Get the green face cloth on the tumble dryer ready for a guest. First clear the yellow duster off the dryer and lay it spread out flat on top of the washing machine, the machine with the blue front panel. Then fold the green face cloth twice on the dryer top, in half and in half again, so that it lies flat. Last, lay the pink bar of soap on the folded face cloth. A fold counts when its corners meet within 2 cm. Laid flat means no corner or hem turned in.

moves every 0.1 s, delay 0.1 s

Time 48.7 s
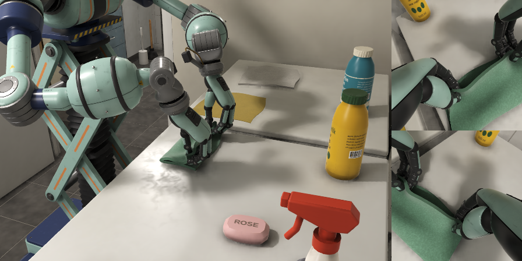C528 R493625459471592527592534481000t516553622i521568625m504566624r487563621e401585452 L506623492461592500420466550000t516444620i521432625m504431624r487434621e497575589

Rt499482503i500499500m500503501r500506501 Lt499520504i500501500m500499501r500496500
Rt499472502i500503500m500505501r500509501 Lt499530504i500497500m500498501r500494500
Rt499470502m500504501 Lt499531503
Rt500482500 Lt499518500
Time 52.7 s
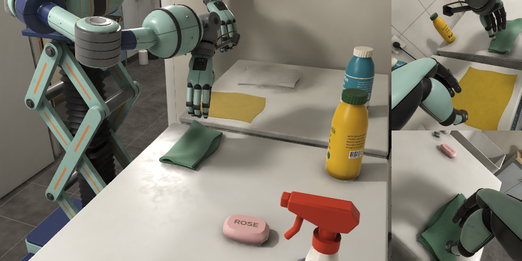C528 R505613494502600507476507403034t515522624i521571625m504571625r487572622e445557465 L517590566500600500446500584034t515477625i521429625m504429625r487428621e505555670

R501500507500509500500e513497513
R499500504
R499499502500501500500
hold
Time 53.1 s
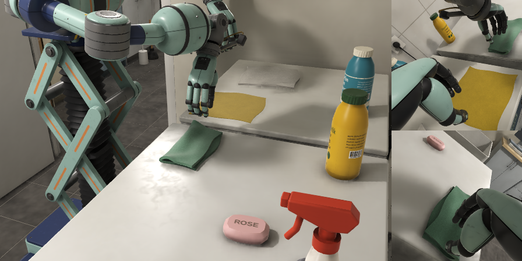C528 R506614497502600506463507407034t515522624i521571625m504571625r487572622e448555469 L517590566500600500446500584034t515477625i521429625m504429625r487428621e505555670

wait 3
R498499501
hold
hold
R499507503e506500507
R500516504e508498509
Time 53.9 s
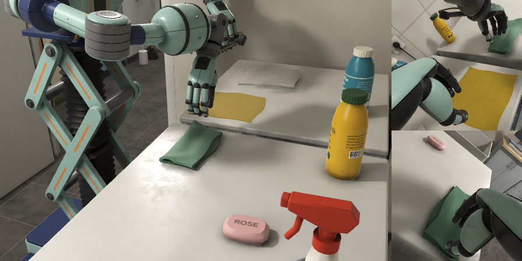C528 R506615497502600506463507407034t515522624i521571625m504571625r487572622e449555469 L517590566500600500446500584034t515477625i521429625m504429625r487428621e505555670

R500520504500501500500e509497510
R500520503e510498511
R500520503e508506511
R500519504e506511510
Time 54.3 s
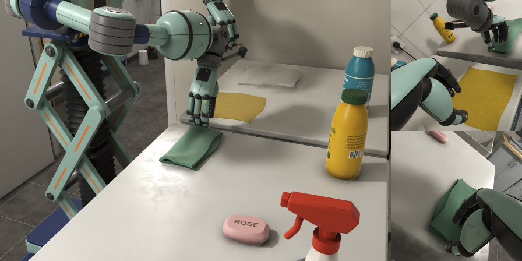C528 R506623499502600506462507408034t515522624i521571625m504571625r487572622e451554471 L517590566500600500446500584034t515477625i521429625m504429625r487428621e505555670

R495514505500497500500e504509507
R490508505500493500500
R484502505500488500500
R479502506500484500500
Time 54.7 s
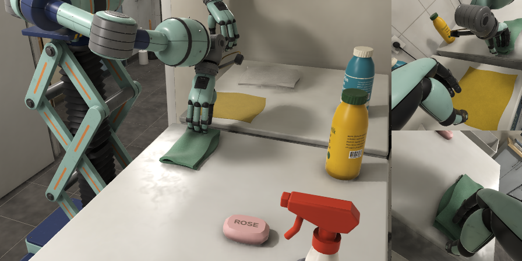C528 R504629500502600506469507405034t515522624i521571625m504571625r487572622e451556472 L517590566500600500446500584034t515477625i521429625m504429625r487428621e505555670

R477501506500483500500
R477501505501482500500
R476501503501482500500i500501501m500501501 L499500500
R476501501500482500500m500502501e488496488
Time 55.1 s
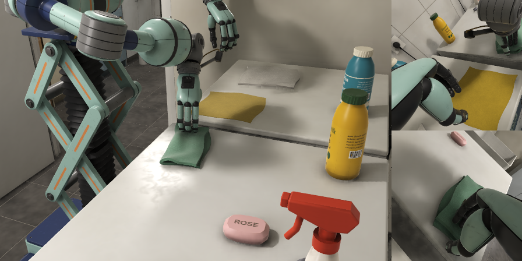C528 R495629502501600507494507400034t515522624i521571625m504570625r487572622e446555466 L517590566500600500446500584034t515477625i521429625m504429625r487428621e505555670

R476501499500482501500e487494487
R476501498500482501500e485495486
R476502496501482501500i499500500e482496485
R476501495500482500500m499502500
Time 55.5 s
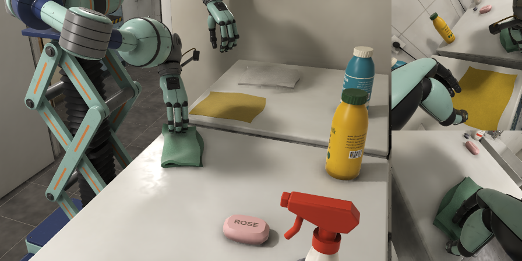C528 R486629502499600506521506402034t515522624i521572626m504571625r487572622e440552460 L517590566500600500446500584034t515477625i521429625m504429625r487428621e505555670

R477502494499482500500
R478503494497483499500
R480503493494485498500e484504490
R482504494491487496500
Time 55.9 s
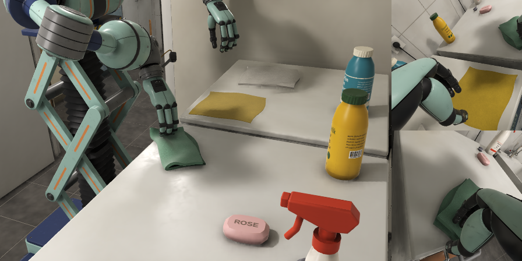C528 R477629499499600503545503411034t515522624i520571626m504571625r487572622e431550453 L517590566500600500446500584034t515477625i521429625m504429625r487428621e505555670

R484505495489489494500
R485506496488490492500i501500500m500501501
R486506495488490492500
R486506494488489491500
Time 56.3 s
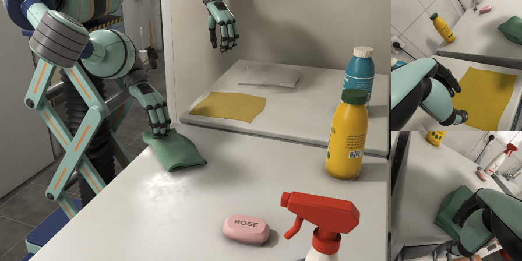C528 R472630496510599487559483421035t515522624i521572626m504572625r487572622e428553452 L517590566500600500446500584034t515477625i521429625m504429625r487428621e505555670

R486506493489489491500m500501501e491512497
R485507492490489491500e483516494
R485507490491489491500e477514491
R485506488491488491500e471509488
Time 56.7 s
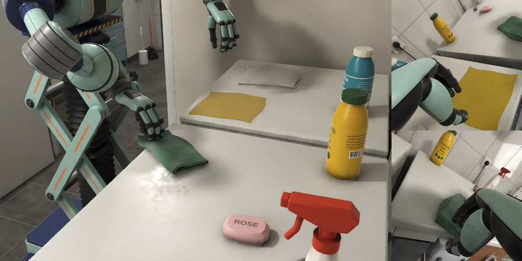C528 R468632492527593475567463435035t515522624i521572626m504572625r487572622e425558451 L517590566500600500446500584034t515477625i521429625m504429625r487428621e505555670

R486506485492486492500i500499499m500500501e464504487
R486506484494485492500i500498499e457498485
R487505483496485494500e451493485
R487504483498485496500m500499500e447488487
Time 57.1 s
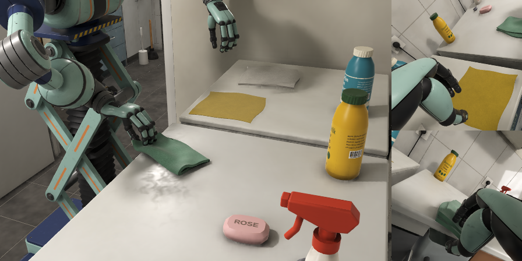C528 R463633486544586473573448455035t515522624i521572625m504573626r487572622e409561445 L517590566500600500446500584034t515477625i521429625m504429625r487428621e505555670

R490504485499488498500e456488491
R493503488499492499500r500499499e469491495
R495503494500496500500i499497500m500498500
hold
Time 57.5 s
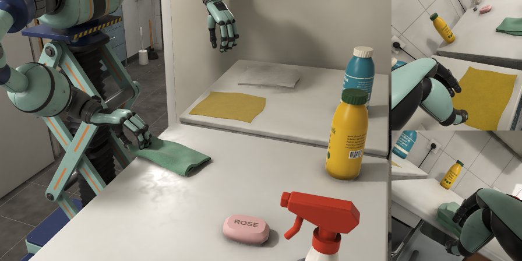C528 R460633481551583478577445468035t515522624i521572625m504573626r487572621e390557441 L517590566500600500446500584034t515477625i521429625m504429625r487428621e505555670

Rr500499500
R498502499
Rt500502500m500497500
Rt500505500i500495500m500494500r500496500
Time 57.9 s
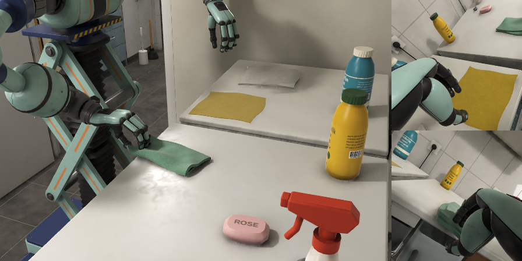C528 R460633481551583479577445468035t515522624i521571625m504572626r487572621e388557440 L517590566500600500446500584034t515477625i521429625m504429625r487428621e505555670

hold
Rt500504500m500497499r500495500
Rt500504500i500494500m500499499r500495500
Rt500504500i500493500r500495500
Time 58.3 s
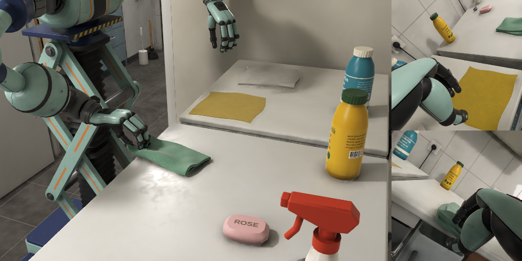C528 R460633481551583479577445468028t515527624i521570626m504571626r488569622e388556440 L517590566500600500446500584034t515477625i521429625m504429625r487428621e505555670

Rt500504500r500495500
Rt500504500i500498499r500494500
Rt500504500r500494500
Rt500504500r500493499
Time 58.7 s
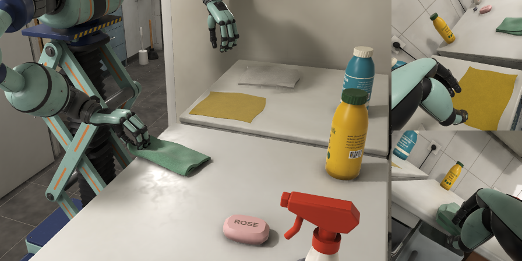C528 R460633481551583479577445468023t515532624i521569626m504571625r487566622e387556440 L517590566500600500446500584034t515477625i521429625m504429625r487428621e505555670

Rt500504500r500498499
Rt500504500
Rt500504500
Rt500505499
Rt500505499
Rt500505499
Rr500498499
Ri500497500
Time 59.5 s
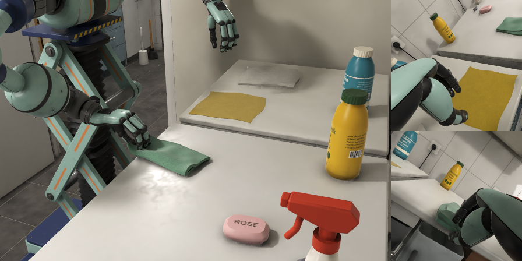C528 R460633481551583479577445468018t515538625i521570626m504571625r487566622e388556440 L517590566500600500446500584034t515477625i521429625m504429625r487428621e505555670

Rt500504500
Rr500499500
Rt500505500i500497499m500499500
Rt500508499
Rm500499500
Ri500497500
Ri500498500
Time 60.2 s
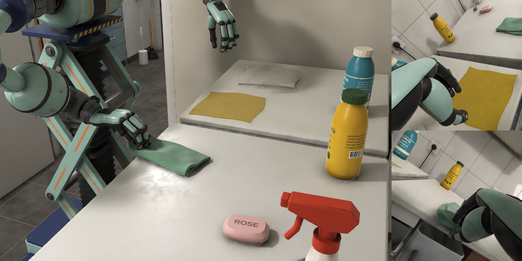C528 R460633481551583479577445468015t515542625i521571626m504572625r488567622e387556440 L517590566500600500446500584034t515477625i521429625m504429625r487428621e505555670

Rt500507497i500494499m500497499r500498499
Rt501513494i500490497m500495498r500497499
Rt501517492i500487497m500494498r500496499
Rr500497499
Rt501512495
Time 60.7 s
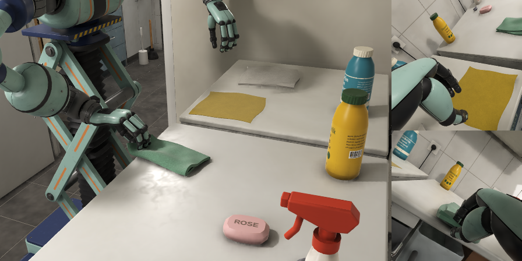C528 R460633481551583479577445468008t516548623i521571625m504572625r488566622e388556440 L517590566500600500446500584034t515477625i521429625m504429625r487428621e505555670

Rr500498499
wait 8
R498504500501500503500
R498504500502500504500e500499500
R497504499502500504500e496500500
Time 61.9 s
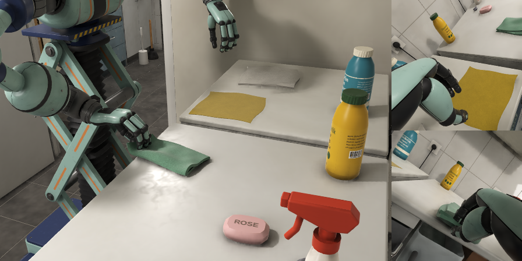C528 R461632481550584479577446468007t516549622i521571626m504571625r487565621e387556440 L517590566500600500446500584034t515477625i521429625m504429625r487428621e505555670

R497504500502500505500r500499500e497500500
R497504500502500505500e499500500
R497503500502500505500e500499500
R498503499501500505500
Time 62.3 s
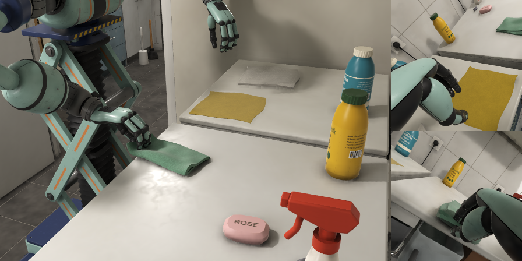C528 R460632481547586481580450467008t516549623i521571626m504572625r487565621e383556440 L517590566500600500446500584034t515477625i521429625m504429625r487428621e505555670

R498504499501500505500e501500500
R498504500502500504500
R497504500502500504500
R497503500502500505500r500498500e501500500
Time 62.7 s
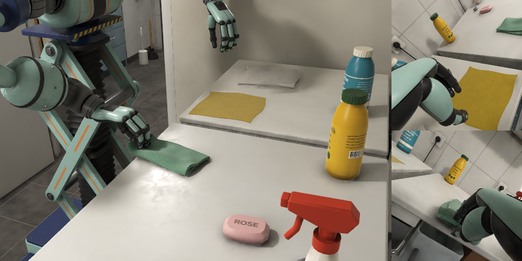C528 R460632481543589482582454466007t516549623i521571626m504571625r487565621e380556440 L517590566500600500446500584034t515477625i521429625m504429625r487428621e505555670

R497501500502500505500
R497500500502500505500
R498498499502500505500e501498500
R500496498502501505500r500498500
